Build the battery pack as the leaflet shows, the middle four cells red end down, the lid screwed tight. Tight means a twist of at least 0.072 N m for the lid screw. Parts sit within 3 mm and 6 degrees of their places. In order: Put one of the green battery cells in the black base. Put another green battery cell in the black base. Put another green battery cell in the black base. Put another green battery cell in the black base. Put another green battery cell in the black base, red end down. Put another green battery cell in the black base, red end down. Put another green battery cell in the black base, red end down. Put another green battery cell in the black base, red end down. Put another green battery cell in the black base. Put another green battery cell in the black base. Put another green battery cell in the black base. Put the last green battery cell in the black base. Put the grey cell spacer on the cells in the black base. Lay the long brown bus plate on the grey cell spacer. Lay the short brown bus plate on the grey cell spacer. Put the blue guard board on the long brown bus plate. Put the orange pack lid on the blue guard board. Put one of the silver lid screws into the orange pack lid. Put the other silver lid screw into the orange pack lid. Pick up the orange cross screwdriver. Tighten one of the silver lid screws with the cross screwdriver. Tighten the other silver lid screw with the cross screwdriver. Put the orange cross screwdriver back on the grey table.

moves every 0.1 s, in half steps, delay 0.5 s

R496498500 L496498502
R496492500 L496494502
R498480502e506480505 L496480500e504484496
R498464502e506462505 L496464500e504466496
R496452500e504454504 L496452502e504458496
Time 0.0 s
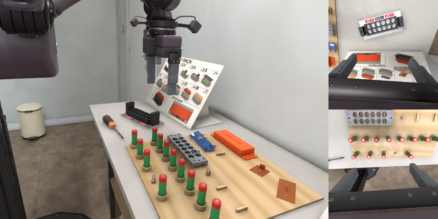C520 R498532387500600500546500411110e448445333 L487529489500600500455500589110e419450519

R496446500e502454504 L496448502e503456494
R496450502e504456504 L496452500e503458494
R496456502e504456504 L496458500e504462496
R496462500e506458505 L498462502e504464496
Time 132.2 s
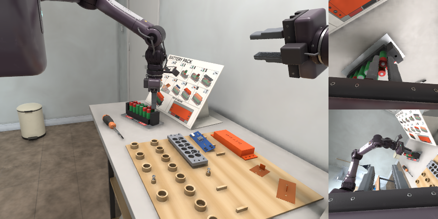C520 R549502373450508586541590515036e514477263 L491576472500600500500500400017e426467471

hold
hold
L496500500500500500510
L496500500500500500506
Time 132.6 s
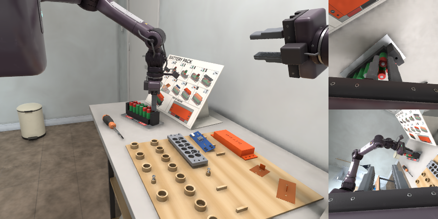C520 R549502373450508586541590515036e514477263 L491578472500600500500500400017e427469471

hold
hold
L498494500
L498480500
L498468500
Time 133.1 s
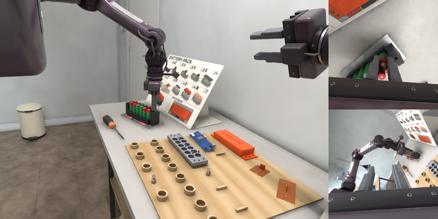C520 R549502373450508586541590515036e514477264 L491578472500600500500500400017e427469471

L496466500
L496472500
L498486500
hold
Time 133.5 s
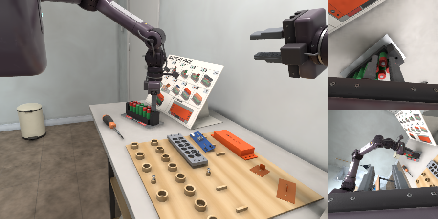C520 R549502373450508586541590515036e514477264 L491577472500600500500500400023e427469471

hold
L496498500
B501502502
B503511508
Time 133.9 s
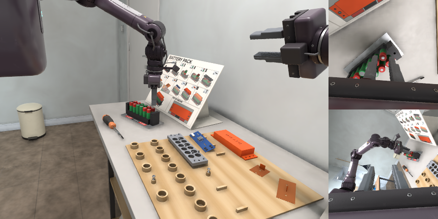C520 R549502373450508586541590515036e514477263 L491571471500600500500500400023e425466471

B507525517
B511538527
B514549535
B516555539
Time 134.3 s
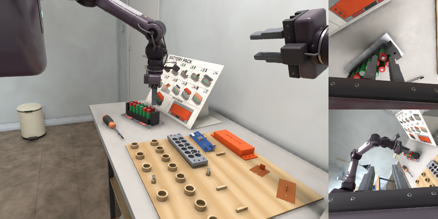C520 R549502373450508586541590515036e514477264 L491571472500600500500500400023e425465471

B516555539
B514551536
B512543531
B509531523
